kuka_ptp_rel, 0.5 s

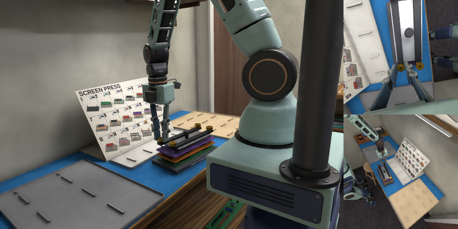R joints -10 24 -22 124 16 34 -116, 417 -62 117, 0 0 -100, -100 -3 0, 24. Torso joints 430. Base. Camera -140 562 430, 60 -75 -28, -79 -62 -5

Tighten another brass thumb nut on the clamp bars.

PTP_REL {A1 -13.48, A2 3.45, A3 -16.05, A4 0.26, A5 12.69, A6 2.79, A7 53.16}
GRIP(0.0)
